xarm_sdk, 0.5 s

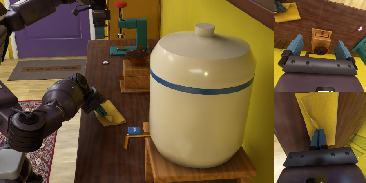R 625 -141 918, 53 19 -82, 78 27 57, 3. L 629 95 1178, 0 0 -100, 0 100 0, 94. Camera 649 -1371 1617, 9 89 -45, 100 -10 0
right.set_servo_cartesian([624.5, -141.2, 917.8, 145.5, -0.1, 109.5])
right.set_gripper_position(24)
left.set_servo_cartesian([628.7, 94.8, 1178.2, -180.0, -0.1, -180.0])
left.set_gripper_position(850)

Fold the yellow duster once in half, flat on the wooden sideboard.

right.set_servo_cartesian([606.5, -148.0, 924.9, 145.8, -0.1, 109.5])
right.set_gripper_position(34)
left.set_servo_cartesian([628.7, 94.6, 1179.0, -180.0, 0.0, -180.0])
